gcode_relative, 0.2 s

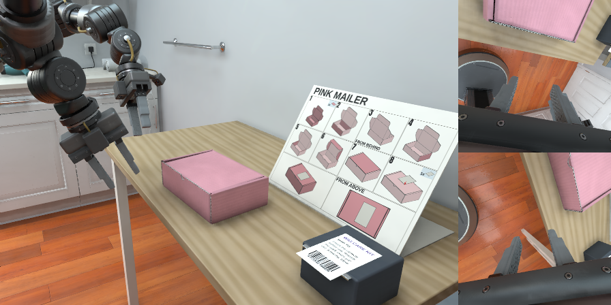R 438 -40 145, 43 2 -90, 90 5 43, 44. L 501 130 192, 5 -52 -85, 25 -82 52, 54. Base. Camera 411 -724 425, 33 88 -34, 94 -35 0

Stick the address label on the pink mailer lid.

T1 G91 G1 X0.3 Y0.5 Z-0.3
T2 G91 G1 X0.6 Y0.6 Z-0.5
M100 (base) 0.8 0.0 0.1
